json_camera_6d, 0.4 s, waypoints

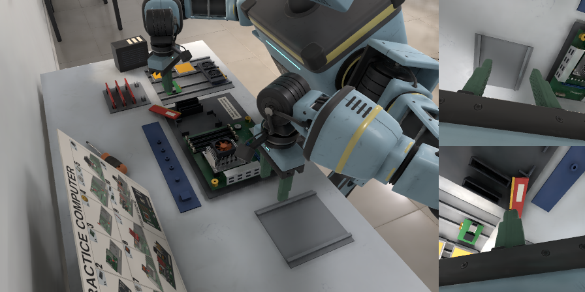R -157 -180 1140, 1 75 66, -39 62 -69, 0. L 112 76 757, 2 74 67, -41 -61 68, 60. Base. Camera 732, -2 -75 -66
{"right": {"position": [-0.157, -0.180, 1.140], "rotation": [0.922, 0.248, -0.299, -0.388, 0.615, -0.686], "gripper": 0.000}, "left": {"position": [0.112, 0.076, 0.757], "rotation": [-0.914, 0.283, -0.290, -0.405, -0.606, 0.685], "gripper": 0.060}, "base": [0.000, 0.000, 0.000]}

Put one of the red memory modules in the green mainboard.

{"right": {"position": [-0.158, -0.180, 1.141], "rotation": [0.918, 0.253, -0.306, -0.396, 0.613, -0.684], "gripper": 0.014}, "left": {"position": [0.112, 0.076, 0.757], "rotation": [-0.914, 0.283, -0.290, -0.405, -0.605, 0.685], "gripper": 0.060}, "base": [0.000, 0.000, 0.001]}
